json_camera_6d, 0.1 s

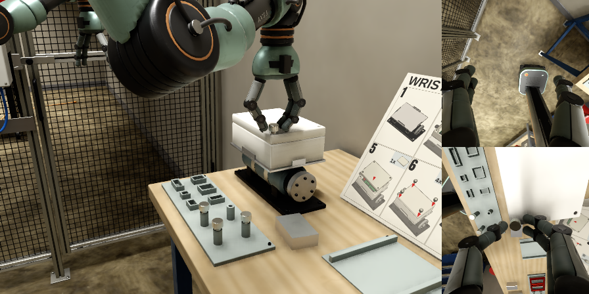R 103 -47 718, 1 94 35, 95 -12 28, 24, tips 0 -21 145, 12 20 146, -12 20 147. L -379 -256 1125, 1 94 34, 82 18 -54, 126, tips 0 75 145, 12 -74 147, -12 -74 147. Base. Camera 384, -1 -94 -34
{"right": {"position": [0.103, -0.047, 0.718], "rotation": [-0.303, -0.327, 0.895, 0.953, -0.117, 0.279], "gripper": 0.024, "thumb": [0.000, -0.021, 0.145], "index": [0.012, 0.020, 0.146], "middle": [-0.012, 0.020, 0.147]}, "left": {"position": [-0.379, -0.256, 1.125], "rotation": [0.568, -0.290, 0.770, 0.823, 0.185, -0.537], "gripper": 0.126, "thumb": [0.000, 0.075, 0.145], "index": [0.012, -0.074, 0.147], "middle": [-0.012, -0.074, 0.147]}, "base": [0.000, 0.000, 0.000]}

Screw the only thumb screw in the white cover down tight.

{"right": {"position": [0.103, -0.047, 0.718], "rotation": [-0.679, -0.248, 0.692, 0.734, -0.242, 0.634], "gripper": 0.025, "thumb": [0.000, -0.022, 0.145], "index": [0.012, 0.020, 0.146], "middle": [-0.012, 0.019, 0.146]}, "left": {"position": [-0.379, -0.256, 1.125], "rotation": [0.568, -0.291, 0.770, 0.823, 0.186, -0.537], "gripper": 0.126, "thumb": [0.000, 0.075, 0.145], "index": [0.012, -0.074, 0.147], "middle": [-0.012, -0.074, 0.147]}, "base": [0.000, 0.000, 0.000]}
